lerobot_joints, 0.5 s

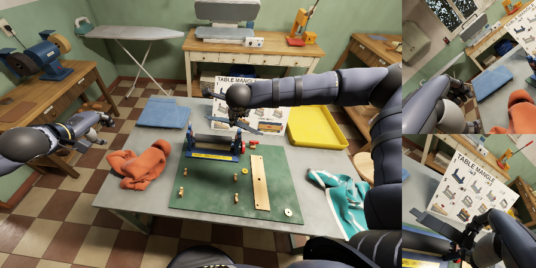R joints 100 43 -113 109 -125 81 -73, 562 -226 249, 0 0 -100, 83 -56 0, 22, tips 15 29 124, 23 66 125, 6 66 125, -10 42 56, -22 41 51. L joints 70 73 -78 126 39 -43 52, 535 235 302, 33 -11 -94, -89 31 -35, 44, tips 15 -17 125, 21 -77 126, 4 -76 125, -12 -77 122, -27 -79 109. Torso joints 800. Base. Camera 127 -14 709, 64 -12 -76, -18 -98 0
{"right_j1.pos": 100.0, "right_j2.pos": 43.3, "right_j3.pos": -112.9, "right_j4.pos": 109.3, "right_j5.pos": -125.4, "right_j6.pos": 80.9, "right_j7.pos": -73.2, "right_grip.pos": 23, "right_thumb_x.pos": 15.4, "right_thumb_y.pos": 28.9, "right_thumb_z.pos": 123.8, "right_index_x.pos": 23.3, "right_index_y.pos": 65.6, "right_index_z.pos": 125.3, "right_middle_x.pos": 6.3, "right_middle_y.pos": 65.6, "right_middle_z.pos": 125.1, "right_ring_x.pos": -9.9, "right_ring_y.pos": 42.1, "right_ring_z.pos": 56.3, "right_little_x.pos": -22.0, "right_little_y.pos": 41.4, "right_little_z.pos": 51.1, "left_j1.pos": 69.7, "left_j2.pos": 73.3, "left_j3.pos": -77.6, "left_j4.pos": 125.8, "left_j5.pos": 39.4, "left_j6.pos": -43.3, "left_j7.pos": 52.3, "left_grip.pos": 46, "left_thumb_x.pos": 14.7, "left_thumb_y.pos": -17.4, "left_thumb_z.pos": 124.5, "left_index_x.pos": 20.9, "left_index_y.pos": -76.6, "left_index_z.pos": 125.8, "left_middle_x.pos": 4.0, "left_middle_y.pos": -76.4, "left_middle_z.pos": 125.3, "left_ring_x.pos": -12.4, "left_ring_y.pos": -77.1, "left_ring_z.pos": 121.7, "left_little_x.pos": -27.3, "left_little_y.pos": -78.8, "left_little_z.pos": 109.3, "t1.pos": 800.2, "forward.pos": 0.0, "left.pos": 0.0, "turn_left.pos": 0.0}

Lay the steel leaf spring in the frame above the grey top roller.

{"right_j1.pos": 96.4, "right_j2.pos": 35.6, "right_j3.pos": -112.1, "right_j4.pos": 102.0, "right_j5.pos": -128.0, "right_j6.pos": 70.7, "right_j7.pos": -83.4, "right_grip.pos": 7, "right_thumb_x.pos": 17.1, "right_thumb_y.pos": 47.9, "right_thumb_z.pos": 117.9, "right_index_x.pos": 22.3, "right_index_y.pos": 54.6, "right_index_z.pos": 122.3, "right_middle_x.pos": 6.2, "right_middle_y.pos": 55.8, "right_middle_z.pos": 120.8, "right_ring_x.pos": -10.1, "right_ring_y.pos": 41.4, "right_ring_z.pos": 57.0, "right_little_x.pos": -21.7, "right_little_y.pos": 41.4, "right_little_z.pos": 51.0, "left_j1.pos": 69.8, "left_j2.pos": 73.3, "left_j3.pos": -77.6, "left_j4.pos": 126.0, "left_j5.pos": 39.4, "left_j6.pos": -43.5, "left_j7.pos": 52.3, "left_grip.pos": 46, "left_thumb_x.pos": 14.6, "left_thumb_y.pos": -17.6, "left_thumb_z.pos": 124.9, "left_index_x.pos": 20.9, "left_index_y.pos": -76.5, "left_index_z.pos": 125.8, "left_middle_x.pos": 3.9, "left_middle_y.pos": -76.4, "left_middle_z.pos": 125.3, "left_ring_x.pos": -12.4, "left_ring_y.pos": -77.7, "left_ring_z.pos": 121.7, "left_little_x.pos": -27.4, "left_little_y.pos": -78.5, "left_little_z.pos": 109.4, "t1.pos": 800.1, "forward.pos": 0.1, "left.pos": 0.0, "turn_left.pos": 0.0}
